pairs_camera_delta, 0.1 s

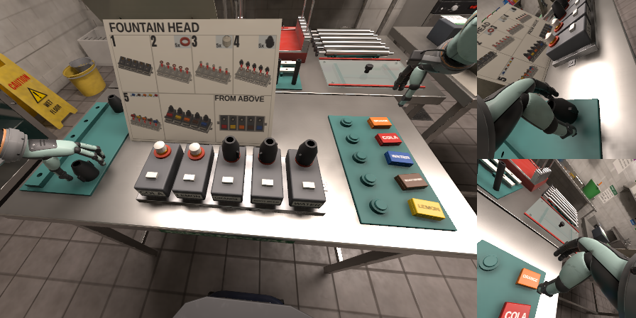R 423 -170 475, 3 59 80, 35 -76 55, 59, tips 13 3 105, 18 75 105, 4 75 105. L -385 25 457, 3 59 80, -80 50 -34, 63, tips 13 -1 105, 18 -78 106, 3 -77 105. Base. Head 5 37. Camera 407, -2 -60 -80

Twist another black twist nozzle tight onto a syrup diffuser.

R: position x=+0 y=+0 z=+0 grip=+1 thumb thumb_x=+0 thumb_y=+0 thumb_z=+0 index index_x=+0 index_y=+0 index_z=+0 middle middle_x=+0 middle_y=+0 middle_z=+0 | L: position x=+0 y=+0 z=+1 grip=-15 thumb thumb_x=+0 thumb_y=-10 thumb_z=+0 index index_x=+0 index_y=+10 index_z=+0 middle middle_x=+0 middle_y=+11 middle_z=+0 | base forward=+0 left=+0 turn_left=+0.0
